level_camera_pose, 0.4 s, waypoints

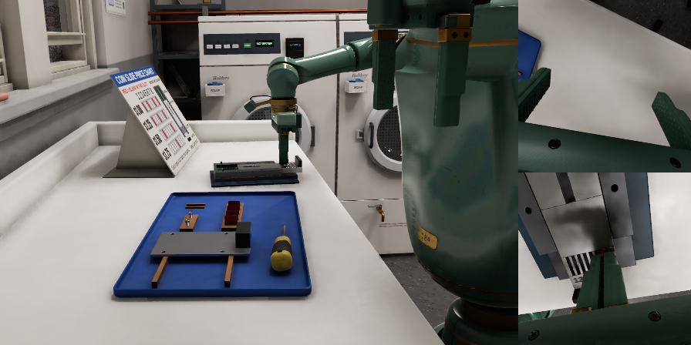R 58 306 1346, 0 100 0, -11 0 99, 2. L 150 69 531, 0 100 0, 25 0 -97, 110. Base. Camera 355, 0 25 97, 100 2 0
R515577587500600500489500599002 L538517383500600500525500403110 B500500500

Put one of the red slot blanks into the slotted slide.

R515577587500600500489500599018
